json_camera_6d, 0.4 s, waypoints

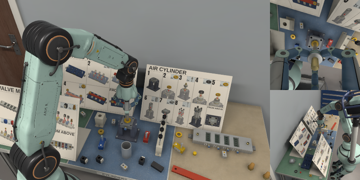R -36 85 1087, 0 75 66, 88 32 -36, 33, tips 0 -24 132, 21 12 132, -21 12 132. Base. Camera 979, 0 -74 -67
{"arm": {"position": [-0.036, 0.085, 1.087], "rotation": [0.480, -0.583, 0.656, 0.877, 0.319, -0.358], "gripper": 0.033, "thumb": [0.000, -0.024, 0.132], "index": [0.021, 0.012, 0.132], "middle": [-0.021, 0.012, 0.132]}, "base": [0.000, 0.000, 0.000]}

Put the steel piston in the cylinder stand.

{"arm": {"position": [-0.036, 0.114, 1.113], "rotation": [0.480, -0.583, 0.655, 0.877, 0.319, -0.358], "gripper": 0.018, "thumb": [0.000, -0.014, 0.126], "index": [0.007, 0.003, 0.123], "middle": [-0.006, 0.003, 0.123]}, "base": [0.000, 0.000, 0.000]}
